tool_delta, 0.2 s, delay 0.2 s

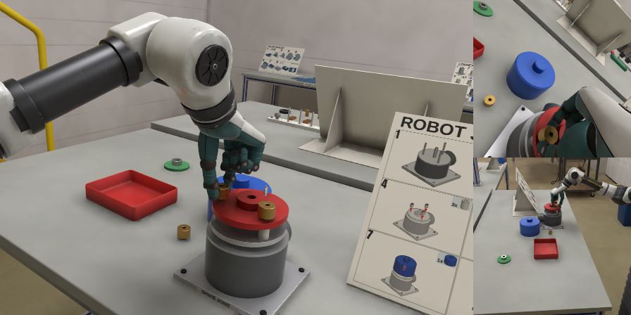R -5 233 522, 0 100 -1, 51 0 86, 9, tips 17 30 124, 15 63 125, 6 44 65, -10 40 58, -21 40 52. Base. Camera 387, 3 33 94, 100 -8 0

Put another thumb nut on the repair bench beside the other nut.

R500501500499500436491t498513496i502488497m500501498r500501499l500501499 B500500500
